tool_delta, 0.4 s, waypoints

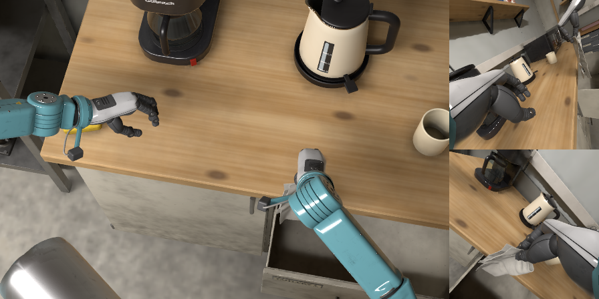R 128 1257 453, 0 100 0, 17 0 98, 0, tips 14 39 126, 23 49 125, 5 49 126. L -199 1280 590, 43 90 -4, -77 35 -54, 26, tips 15 -26 124, 24 -67 126, 7 -67 125. Camera 2344, -2 92 38, 100 2 0

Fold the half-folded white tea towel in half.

R499554540526501500500t503522492i499493498m500490494 L500500500500500500501t500501501i500499500m500500500
